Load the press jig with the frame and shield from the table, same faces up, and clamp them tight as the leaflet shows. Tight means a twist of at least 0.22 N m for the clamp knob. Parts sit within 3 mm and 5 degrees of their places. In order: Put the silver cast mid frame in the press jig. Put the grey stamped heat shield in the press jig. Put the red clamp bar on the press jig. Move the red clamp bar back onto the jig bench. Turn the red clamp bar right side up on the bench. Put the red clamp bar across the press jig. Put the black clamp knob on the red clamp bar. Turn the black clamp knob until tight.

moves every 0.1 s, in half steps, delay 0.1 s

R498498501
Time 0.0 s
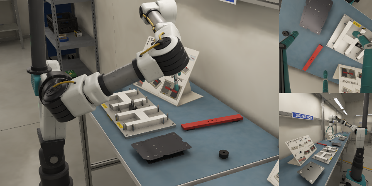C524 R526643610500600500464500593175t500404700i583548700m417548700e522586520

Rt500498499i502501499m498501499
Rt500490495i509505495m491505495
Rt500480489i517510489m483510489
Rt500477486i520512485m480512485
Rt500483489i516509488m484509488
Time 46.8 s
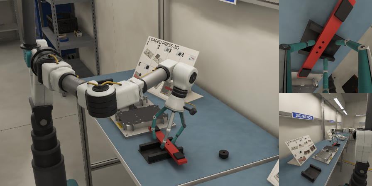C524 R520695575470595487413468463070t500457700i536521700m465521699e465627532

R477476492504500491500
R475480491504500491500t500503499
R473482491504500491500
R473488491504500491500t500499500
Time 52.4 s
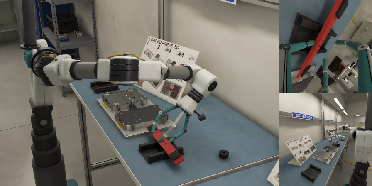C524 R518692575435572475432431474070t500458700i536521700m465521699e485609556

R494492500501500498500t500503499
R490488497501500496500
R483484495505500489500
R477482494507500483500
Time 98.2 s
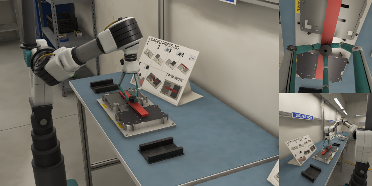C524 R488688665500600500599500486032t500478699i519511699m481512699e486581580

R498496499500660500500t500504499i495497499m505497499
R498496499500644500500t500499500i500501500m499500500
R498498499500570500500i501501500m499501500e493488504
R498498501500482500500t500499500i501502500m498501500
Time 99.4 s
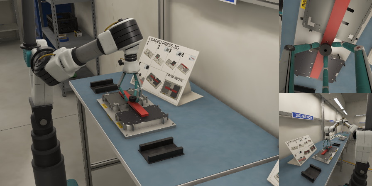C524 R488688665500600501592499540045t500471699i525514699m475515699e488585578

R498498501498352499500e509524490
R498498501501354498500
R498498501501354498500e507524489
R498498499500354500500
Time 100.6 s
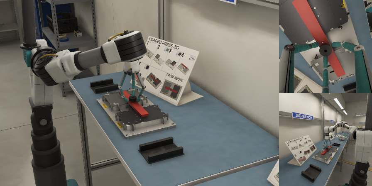C524 R488688665499600501408499540045t500471699i525514699m475515699e491595576

R498496501500352500500t500504500i496498500m504497500
R496498501500360500500t500504500
R498498501501396498500t500504500i496498500m504498500e502512494
R498498499501438498500t500504500i496498500m504498500
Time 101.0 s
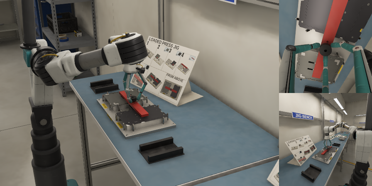C524 R488688665499600500405499469036t500476699i521513700m478512699e492597576

Rt500502499i497498499
Rt500507498i490493497m511495497
Rt500512496i484489494m517491494
Rt500513496i483489493m519491493
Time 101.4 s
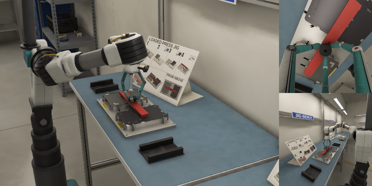C524 R488688665499600500409500458033t500477699i519512699m479511699e492597576

R498498501500508500500i484490494m518491494
R498498501500544500500t500509498i487492496m515493496
R498496501500588500500
R498496501498626499500e497492497
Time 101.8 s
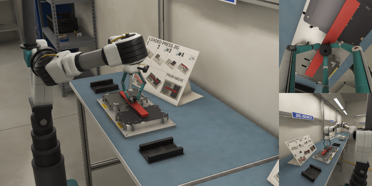C524 R488688665499600501404499473032t500478699i520511699m481512699e492597576

R498498501498644499500m513491495e494482498
R498498499500652500500
R498498499500654500500i485494495
R498498499500654500500e493484496
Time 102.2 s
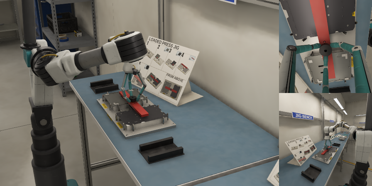C524 R488688665500600501412499547032t500478699i520511699m481512699e491594576

R498498499499654502500
R498496501500654500500t500509498i484492495m514490495e491478502
R498498501500656500500t500511497i482491494m516488494
R498496501500656500500t500509498i485493495m513490496e491478502
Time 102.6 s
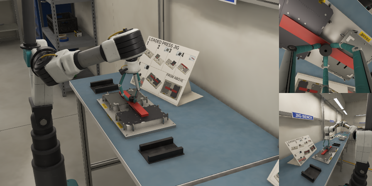C524 R488688665500600501473499596032t500478699i520511699m480512699e490591577

R498498501500656500500t500509497i483493494m513490495
R498496501500654500500t500511497i481492494m515489494e491478502
R498498501500654500500t500509498i484494495m512491496
R498498499500654500500t500511497i483492494m514490495e489474503
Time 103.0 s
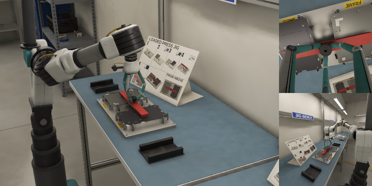C524 R488689665500600501551499586032t500478699i520511699m481511699e489588578

R498496499500650500500t500512496i480491493m516488494
R498496499500624500500t500511497i483493494m514490495
R498496501500596500500t500512496i480492493m516488494
R498498499500570500500t500514496i478491492m518487493
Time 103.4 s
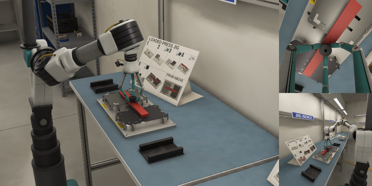C524 R488689665500600500594500533032t500478698i520511699m481511699e488584579

R498496499500558500500e494490498
R498496499500552500500
R498496499500550500500
R498496499500550500500
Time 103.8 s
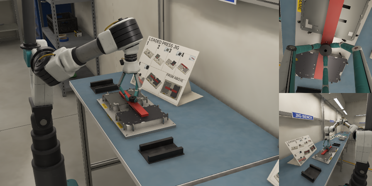C524 R488689665500600501600500504032t500478698i520511699m481511699e487583579

R498496499500548500500
R498496501500548500500
R498496501500548500500
R498496501500550500500e495488503
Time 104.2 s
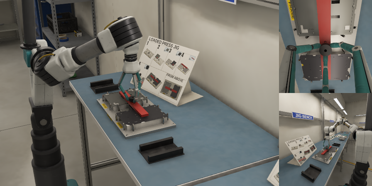C524 R488689665500600501598500479032t500478698i520511699m481511699e487582580

R498496499500550500500
R498496499500550500500
R498496499500550500500
R498496501500550500500i477493492m516486493
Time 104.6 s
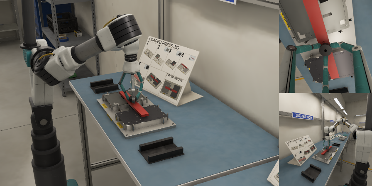C524 R488689665500600500590500457031t500478698i520510699m481512699e486580580

R498496501500550500500
R498496501500550500500
R498496501500548500500i476495492m516485493
R498496501501540498500e495492505
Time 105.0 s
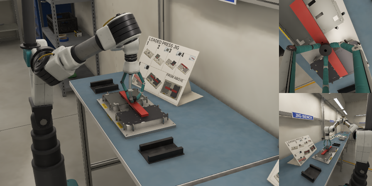C524 R488689665500600501576500435031t500478698i520510699m482512699e486579581

R498496501499532498500m515484493
R498496501498524499500
R498496501500520500500i475496492m515483493
R498496499500518500500
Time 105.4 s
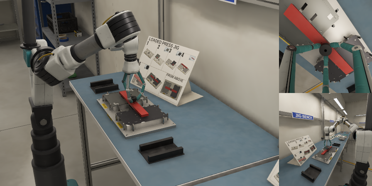C524 R488689665500600500564500423031t500478698i520509699m482512699e485578582

R498496499500518500500t500510497i482495494m511488495
R498496499500518500500t500504499i494499498m504495498
R498496501500518500500t500499500i500501500m499500500
R498496501500518500500t500499500i500502500m498500500
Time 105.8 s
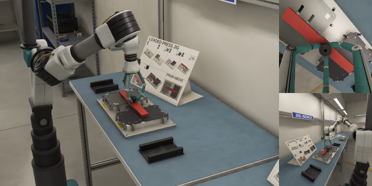C524 R488689665500600500557500418033t500476699i522509699m482513699e485577582

R498498501500516500500t500499500i501502500m498500500
R498498501500514500500t500498500i502502500m498501500
R498498501500506500500t500497500i503502500m497501500
R498498501500464500500e502506494
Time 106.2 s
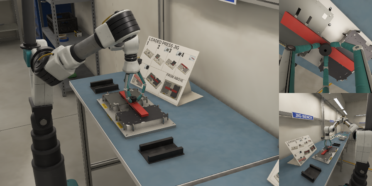C524 R488688665500600500551500414039t500474699i524511699m479514699e484577582

R498498501500416500500i502502500m497501500
R498498501501374498500t500499500i501502500m497501500
R498498501501352498500i500502500e513534481
R496498499501344498500t500499500i500502500
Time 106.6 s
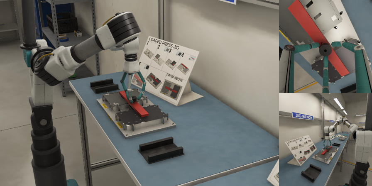C524 R488688665500600501586500450044t500472699i526513699m475515699e486580581

R496498501501342498500e511532482
R496498499500342500500
R498498501498342499500t500499501e511530488
R498498501498342499500
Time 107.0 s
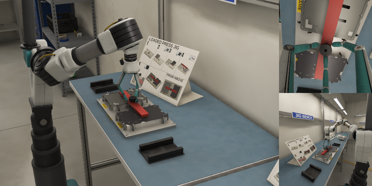C524 R488688665500600501595500530046t500471699i525515699m475515699e487585578

R499498502501340498500t500502500i498499500m501498500e507526487
R498498501500340500500t500505500i496498500m506496500
R498498499500348500500t500505500m503498500
R498498501500388500500t500505500i496498500m503498500
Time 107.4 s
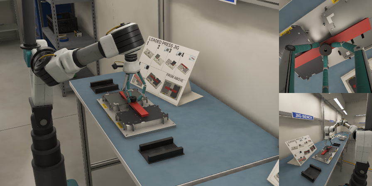C524 R488688665500600501551499586039t500474699i523513699m478513699e488587578

R498498501500432500500t500505500i496498500m503498500
Ri496498500
Rt500503499i498497499
Rt500508497i490492497m511495497
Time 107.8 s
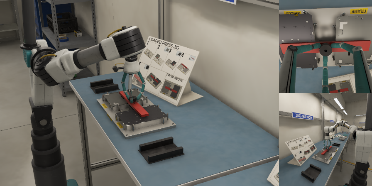C524 R488688665499600501514499599035t500477700i520514700m479511700e490590577

Rt500515495i483487493m519491493
R498498501501502498500t500517494i481485492m522490492
R498498501501508498500t500516495
R498498501501518498500e497494497
R498496501500524500500
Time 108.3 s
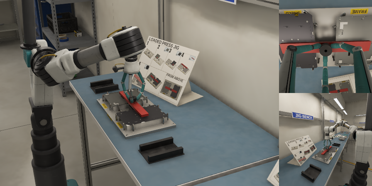C524 R488689665500600501516499599032t500479699i519513699m480511699e489590577

R498496501500532500500
R498498501500552500500
R498498501500576500500e496492501
R496496501500596500500i479490493m517487494
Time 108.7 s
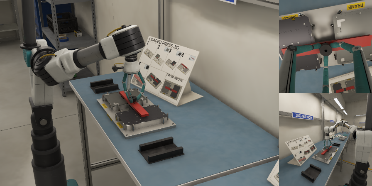C524 R488689665500600501535499594031t500479699i522510699m483513698e489589577

R495496503500608500500i476493493m514485494
R495496503500612500500i474497493m511482494e493482504
R495496503500610500500i472499492m509479494
R497496505500592500500i472502493m508477494
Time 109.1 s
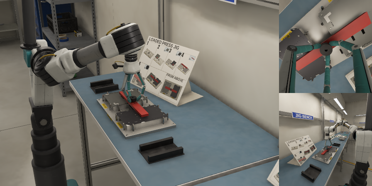C524 R488689665500600501578499563031t500479699i524505699m487517698e488586578

R498498501500470500500i471503493m507475494
Ri472506493m508472493
R501498496i474508493
hold
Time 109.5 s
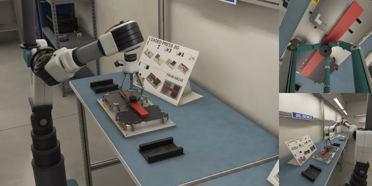C524 R487689666500600501580499560030t500479699i519506699m482515699e489587578

hold
R503498495498520499500i479503494
R503498495498542499500e496492499
R503498495498542499500
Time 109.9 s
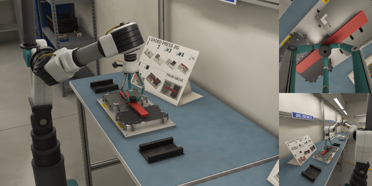C524 R487689666500600501577499564031t500479699i517509698m480514699e489587578

R503498495500530500500
hold
hold
hold
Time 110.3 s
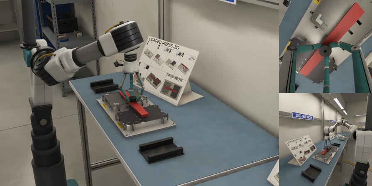C524 R488689666500600501586499552031t500479699i519507698m483516699e488586578

hold
R498498499500500500500
hold
hold
hold
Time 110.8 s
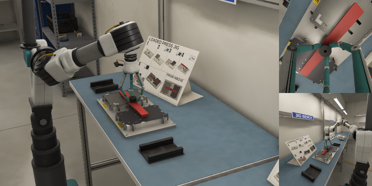C524 R488689666500600502585499552031t500479699i519507698m482516699e488586578

R498498501500500500500
hold
hold
hold
R498498501500500500500
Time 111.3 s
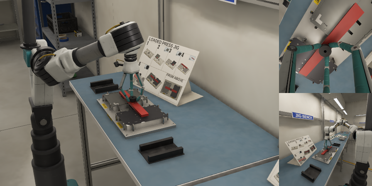C524 R488689666500600502585499553030t500479699i518507698m482516699e488586578

hold
hold
hold
hold
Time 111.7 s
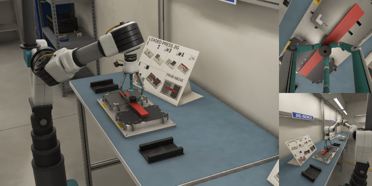C524 R487689666500600502584499554030t500479699i518507698m482516699e488586578

R501498498498506499500t500508498i489500497m509489496
R502498494t500501500i499500500m501499500
R502496494496508499500t500499500i501501500m499500500
R501492496t500499500i500502500m497500500
R501472498t500498500i499503500m497500500
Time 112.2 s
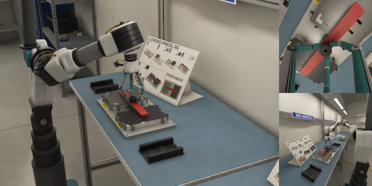C524 R488688665500600500586500551035t500477699i523507699m481517699e488586578

R500446500t500497500i499503500m497501500
R500412500t500492500i505507499m492502500
R498390499t500489500i509510499m490502500e470460482
R496380501i509508500m492501500e467454485
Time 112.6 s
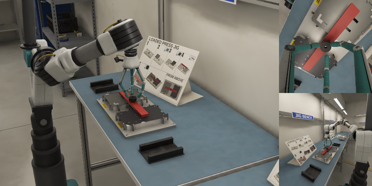C524 R488678665500600500586500550051t500468699i527514699m473519699e485582576

R495384503i504504501m496500500e468456487
R495398503m498499500
R496416501
R498444501
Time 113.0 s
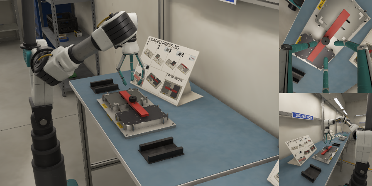C524 R488662665500600500586499551059t500464699i532518699m469518699e481576575

hold
R498486501
hold
hold
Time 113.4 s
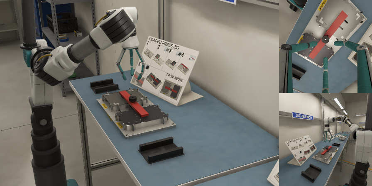C524 R488659665500600500586500551059t500464699i532518699m469518699e480575575

hold
hold
hold
hold
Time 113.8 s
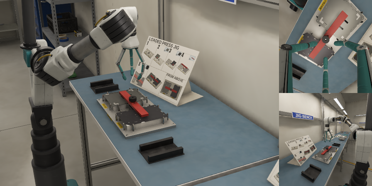C524 R488659665500600500586500551059t500464699i532518699m469518699e480575575

hold
hold
hold
hold
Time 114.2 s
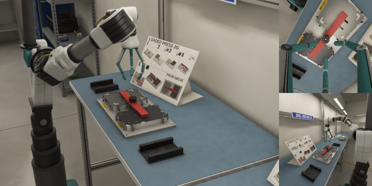C524 R488659665500600500586500551059t500464699i532518699m469518699e480575575

done
